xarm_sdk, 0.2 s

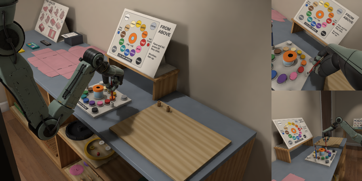R 365 386 135, -4 11 -99, 62 78 6, 0, tips 19 47 148, 31 68 150, 8 58 148, -14 51 68. Base. Camera 554 -799 831, -5 86 -51, 100 7 2
arm.set_servo_cartesian([364.8, 386.2, 134.9, 176.4, -5.7, 142.1])
arm.set_gripper_position(0)
arm.move_thumb(18.8, 46.6, 147.8)
arm.move_index(30.6, 67.9, 150.1)
arm.move_middle(7.7, 58.0, 148.4)
arm.move_ring(-13.9, 51.4, 67.6)
base.move(0.0, 0.0, 0.0)

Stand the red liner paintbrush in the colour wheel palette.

arm.set_servo_cartesian([363.2, 383.1, 124.0, 173.8, -7.3, 142.4])
arm.move_thumb(20.2, 52.3, 146.2)
arm.move_index(29.6, 61.9, 148.1)
arm.move_middle(7.9, 57.6, 148.0)
arm.move_ring(-13.8, 50.6, 68.1)
base.move(0.0, -0.1, 0.0)
